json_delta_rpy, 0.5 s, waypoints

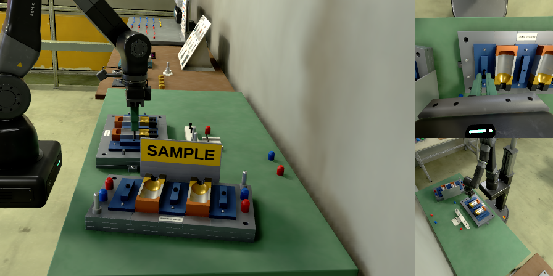R 388 53 962, 1 -2 -100, -8 100 -2, 9. Base. Camera 423 -1146 1412, 13 92 -37, 99 -12 6

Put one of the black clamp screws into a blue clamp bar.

{"arm": {"position": {"x": -0.5, "y": 0.3, "z": -2.7}, "rotation": {"roll": 0.0, "pitch": 0.0, "yaw": -0.1}, "grip": 0.00}, "base": {"forward": -0.1, "left": 0.0, "turn_left": 0.0}}
